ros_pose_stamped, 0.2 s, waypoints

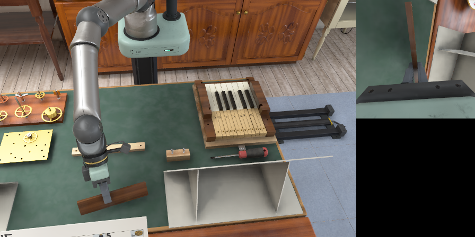R 833 -138 61, 49 10 -87, 85 18 50, 9. Base. Camera 1243 6 891, -64 9 -76, 12 99 2
pose: {position: {x: 0.8328, y: -0.1382, z: 0.0614}, orientation: {x: 0.607, y: 0.752, z: 0.200, w: 0.162}}
gripper: {position: 0.0091}
base: {forward: 0.0000, left: 0.0000, turn_left: 0.000}

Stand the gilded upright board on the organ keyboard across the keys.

pose: {position: {x: 0.8077, y: -0.1380, z: 0.1023}, orientation: {x: 0.608, y: 0.752, z: 0.200, w: 0.160}}
gripper: {position: 0.0000}
